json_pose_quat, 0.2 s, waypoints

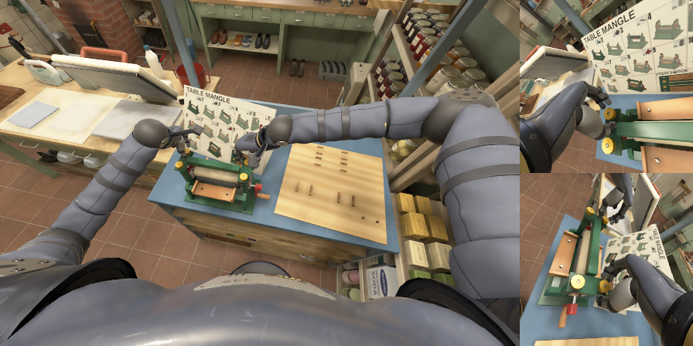R 482 66 220, 0 -1 -100, 49 87 0, 35, tips 15 22 124, 24 72 126, 6 72 125, -10 41 64, -22 40 58. L 518 293 222, 0 0 -100, -96 -28 0, 35, tips 15 -22 124, 24 -72 125, 6 -72 126, -10 -41 65, -21 -40 59. Base. Camera 119 4 747, 52 3 -85, 6 -100 0
{"right": {"position": [0.482, 0.066, 0.220], "rotation": [0.001, 0.251, 0.968, -0.003], "gripper": 0.035, "thumb": [0.015, 0.022, 0.124], "index": [0.024, 0.072, 0.126], "middle": [0.006, 0.072, 0.125], "ring": [-0.010, 0.041, 0.064], "little": [-0.022, 0.040, 0.058]}, "left": {"position": [0.518, 0.293, 0.222], "rotation": [0.000, -0.799, 0.601, -0.001], "gripper": 0.035, "thumb": [0.015, -0.022, 0.124], "index": [0.024, -0.072, 0.125], "middle": [0.006, -0.072, 0.126], "ring": [-0.010, -0.041, 0.065], "little": [-0.021, -0.040, 0.059]}, "base": [0.000, 0.000, 0.000]}

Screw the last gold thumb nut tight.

{"right": {"position": [0.483, 0.066, 0.221], "rotation": [0.001, 0.249, 0.969, 0.001], "middle": [0.006, 0.071, 0.125], "ring": [-0.010, 0.040, 0.065], "little": [-0.021, 0.040, 0.059]}, "left": {"position": [0.518, 0.294, 0.222], "rotation": [-0.003, -0.799, 0.601, 0.002], "thumb": [0.015, -0.021, 0.124], "index": [0.023, -0.073, 0.125], "middle": [0.006, -0.073, 0.126], "ring": [-0.010, -0.041, 0.066]}}
